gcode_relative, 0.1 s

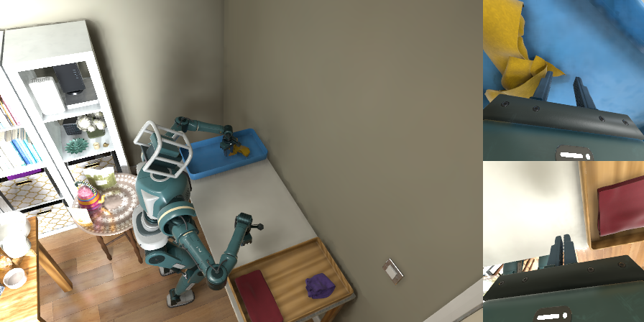R 338 -312 913, -1 0 -100, 3 -100 0, 4. L 525 418 797, 4 2 -100, -92 -38 -5, 41. Base. Camera -37 -1085 2451, 27 62 -73, 93 -36 4

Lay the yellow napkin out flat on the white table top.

T1 G91 G1 X0.0 Y0.0 Z0.0 A0.0 B0.0 C0.0 S7.7
T2 G91 G1 X2.2 Y0.0 Z-3.1
